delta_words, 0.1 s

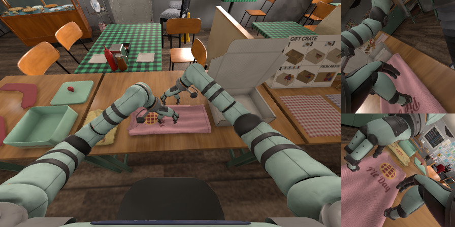R 1 473 397, 0 100 0, -100 0 -1, 56, tips 13 5 104, 17 74 105, 3 73 105. L -15 472 279, 0 100 0, -100 0 -6, 55, tips 13 -5 104, 18 -74 106, 4 -73 105. Base. Head 0 47. Camera 543, 0 82 57, 100 0 0

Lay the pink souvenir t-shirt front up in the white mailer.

R left 5 down 8 ccw 1 open 1t500500500i500500500m500500500 L right 6 down 8 near 2 cw 1 open 1t500500500i500500500m500500500 B500500500
